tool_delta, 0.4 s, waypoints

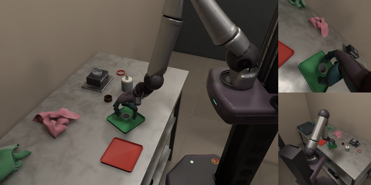R -44 734 788, 1 100 0, -93 1 36, 56, tips 15 11 124, 23 82 125, 7 82 126, -10 40 66, -22 39 60. Base. Camera 766, 1 61 79, 100 -2 0

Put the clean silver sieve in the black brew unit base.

R499500507500500500499t500499500m500500500r500500500l500500500 B500500500
